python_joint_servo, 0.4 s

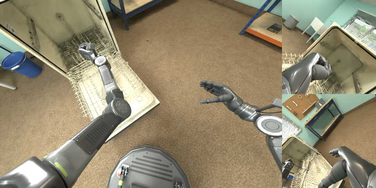R joints 24 44 -4 112 92 -35 37, 561 -192 374, 10 97 -23, 98 -14 -15, 96, tips 15 -12 123, 21 106 124, 4 106 125, -13 107 122, -28 104 102. L joints 76 -11 49 63 52 22 -5, 795 503 422, 94 34 -5, 34 -94 -8, 0, tips 20 -61 111, 21 -41 67, 6 -37 66, -9 -32 63, -18 -30 63. Torso joints 6. Camera 326 15 802, 39 17 -90, 18 -98 -11
right.servo_j([0.417, 0.768, -0.075, 1.963, 1.609, -0.615, 0.649])
right.gripper.move(0.096)
right.move_thumb(0.015, -0.012, 0.123)
right.move_index(0.021, 0.106, 0.124)
right.move_middle(0.004, 0.106, 0.125)
right.move_ring(-0.013, 0.107, 0.122)
right.move_little(-0.028, 0.104, 0.102)
left.servo_j([1.323, -0.185, 0.854, 1.096, 0.905, 0.382, -0.095])
left.gripper.move(0.000)
left.move_thumb(0.020, -0.061, 0.111)
left.move_index(0.021, -0.041, 0.067)
left.move_middle(0.006, -0.037, 0.066)
left.move_ring(-0.009, -0.032, 0.063)
left.move_little(-0.018, -0.030, 0.063)
torso.move(0.006)

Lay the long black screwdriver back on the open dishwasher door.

right.servo_j([0.423, 0.773, -0.076, 1.971, 1.601, -0.614, 0.665])
left.servo_j([1.239, -0.160, 0.796, 1.160, 1.039, 0.234, -0.142])
left.move_thumb(0.024, -0.080, 0.097)
left.move_index(0.020, -0.042, 0.060)
left.move_middle(0.005, -0.040, 0.061)
left.move_ring(-0.011, -0.034, 0.058)
left.move_little(-0.017, -0.031, 0.061)
torso.move(0.004)
